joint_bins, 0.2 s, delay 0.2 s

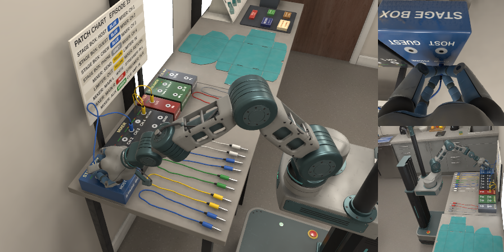R joints -73 47 39 93 19 5 -30, 692 311 935, 72 -3 -69, 49 72 49, 7, tips 0 -9 157, 10 0 157, 0 17 157, -16 0 156. Torso joints 587. Base. Camera 215 845 1758, 24 -69 -68, -94 -35 2

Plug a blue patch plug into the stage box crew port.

128 129 125 129 128 129 128 0 128 128 128 128 128 128 128 128 128 128 128 128 128 128 128 128
